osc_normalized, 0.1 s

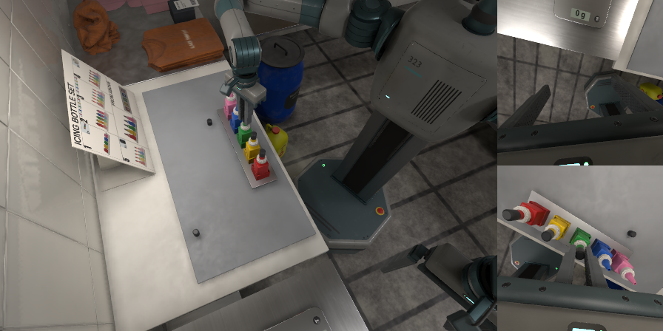R 426 -368 162, 0 0 -100, 2 -100 0, 19. L 551 262 297, 0 0 -100, 0 -100 0, 128. Base. Camera 826 55 876, -35 -35 -87, -73 69 2

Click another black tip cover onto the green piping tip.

[-0.002, -0.001, -0.003, 0.000, 0.000, 0.000, 0.82, 0.000, 0.000, 0.000, 0.000, 0.000, 0.000, -1.00, 0.000, 0.000, 0.000]
